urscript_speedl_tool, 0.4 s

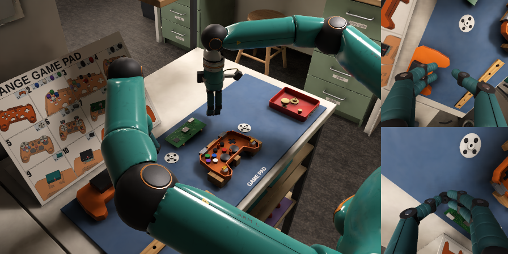R 63 668 849, 0 100 0, 12 0 -99, 10, tips 0 -13 145, 12 13 146, -12 14 147. L -130 617 594, 0 100 0, 97 0 -23, 27, tips 0 23 146, 12 -21 147, -12 -22 147. Base. Camera 720, 0 66 75, 100 0 0

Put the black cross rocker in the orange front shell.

speedl(in_tool([0.024, 0.083, -0.109, 0.00, 0.00, 0.08]), a=5) # right
rq_move(255) # right
set_thumb([0.000, 0.000, 0.000]) # right
set_index([0.000, 0.000, 0.000]) # right
set_middle([0.000, 0.000, 0.000]) # right
speedl(in_tool([0.000, 0.000, 0.003, -0.01, 0.00, -1.58]), a=5) # left
rq_move(200) # left
set_thumb([0.000, 0.000, 0.000]) # left
set_index([0.000, 0.000, 0.000]) # left
set_middle([0.000, 0.000, 0.000]) # left
set_base([0.000, 0.000, 0.000])
